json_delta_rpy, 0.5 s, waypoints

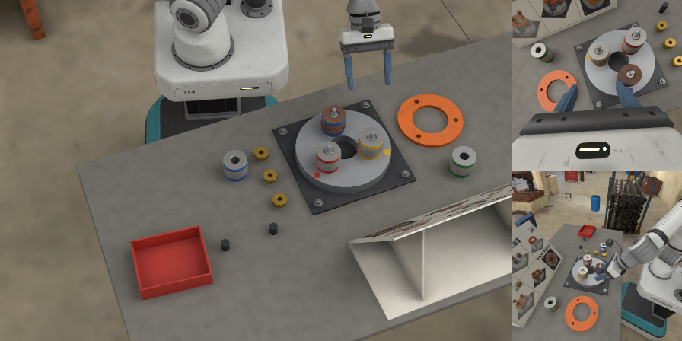R 379 374 135, 56 5 -82, 2 -100 -5, 72. Camera 1563 77 1559, -56 2 -83, 7 100 -2

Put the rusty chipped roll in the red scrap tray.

{"arm": {"position": {"x": 7.9, "y": -79.9, "z": -25.0}, "rotation": {"roll": -2.3, "pitch": -18.0, "yaw": 3.2}}}
